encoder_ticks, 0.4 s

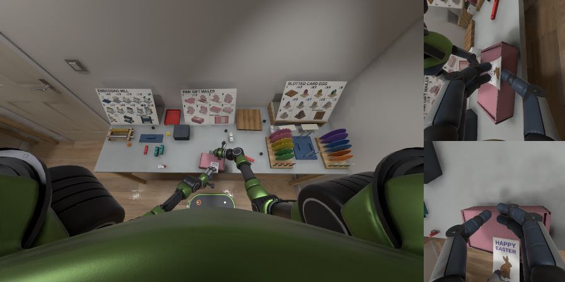R joints -12 -5 70 75 -52 63, 453 -20 81, 30 33 -90, -12 -92 -37, 8, tips 0 -14 146, 12 13 147, -12 11 146. L joints -39 -23 86 18 -41 -3, 325 -10 90, 66 -58 -47, -53 8 -84, 13, tips 0 17 145, 12 -13 146, -12 -13 146. Torso joints 844. Base. Head 0 64. Camera 91 1 1048, 43 0 -90, 0 -100 0
1913,1997,2846,2897,1456,2766,8,0,-14,146,12,13,147,-12,11,146,1607,1784,3023,2250,1579,2019,13,0,17,145,12,-13,146,-12,-13,146,844,0,0,2048,2047,2780

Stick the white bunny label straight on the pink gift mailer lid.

1912,1998,2839,2899,1459,2760,17,0,-14,146,12,13,147,-12,28,151,1520,1838,2936,2165,1570,2229,2,0,11,143,12,-9,144,-12,-8,145,844,0,0,2048,2048,2779
